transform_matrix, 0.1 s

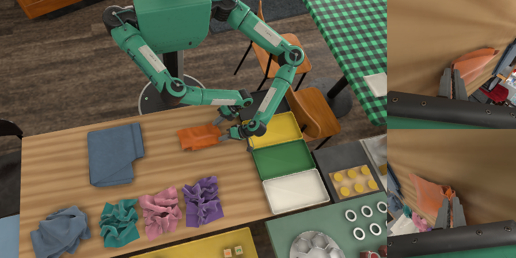R 491 132 30, 18 -68 -71, 0 72 -69, 6. L 583 139 26, -17 -70 -70, 0 -71 71, 4. Base. Camera 1034 -170 1293, -39 13 -91, 25 97 3
right matrix: -0.984 -0.001 0.180 0.491 -0.126 0.722 -0.681 0.132 -0.129 -0.692 -0.710 0.030; gripper: 0.006
left matrix: 0.985 -0.001 -0.171 0.583 -0.121 -0.707 -0.697 0.139 -0.120 0.707 -0.697 0.026; gripper: 0.004
base: 0.000 0.000 0.000

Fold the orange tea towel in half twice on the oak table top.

right matrix: -0.984 -0.002 0.179 0.491 -0.125 0.721 -0.681 0.131 -0.128 -0.693 -0.710 0.030; gripper: 0.019
left matrix: 0.985 -0.002 -0.170 0.584 -0.122 -0.708 -0.696 0.139 -0.119 0.706 -0.698 0.026; gripper: 0.016
